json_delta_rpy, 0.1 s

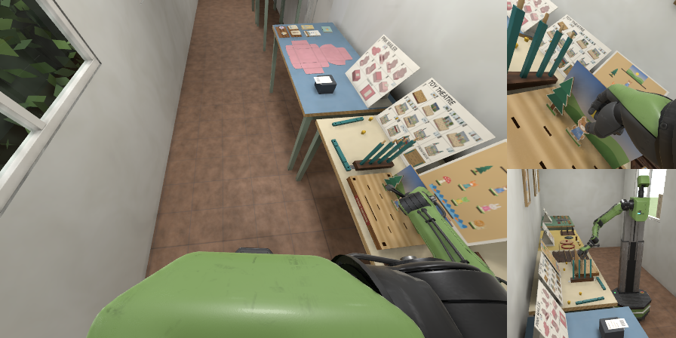R 385 -627 919, 9 -23 -97, 47 -85 25, 18, tips 15 43 123, 21 78 126, 4 74 126, -9 33 67. Base. Camera 118 1 1593, 51 2 -86, 3 -100 0

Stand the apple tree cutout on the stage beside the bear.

{"arm": {"position": {"x": 0.6, "y": -0.2, "z": 0.5}, "grip": 0.19}}
